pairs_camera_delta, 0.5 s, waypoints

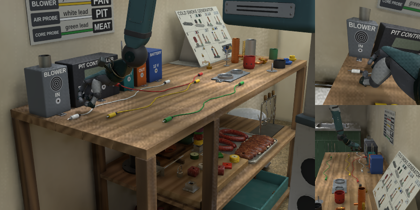R -232 4 1186, -43 90 -1, -59 -28 76, 14, tips 17 26 106, 17 68 107, 6 44 74. Base. Camera 1192, -2 -95 -30

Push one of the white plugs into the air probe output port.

position x=-23 y=+41 z=-8 rotation rx=+2.1 ry=-3.9 rz=-4.4 grip=+1 thumb thumb_x=+0 thumb_y=+0 thumb_z=+0 index index_x=+0 index_y=+0 index_z=+0 middle middle_x=+0 middle_y=+0 middle_z=-1 | base forward=+0 left=+0 turn_left=+0.0
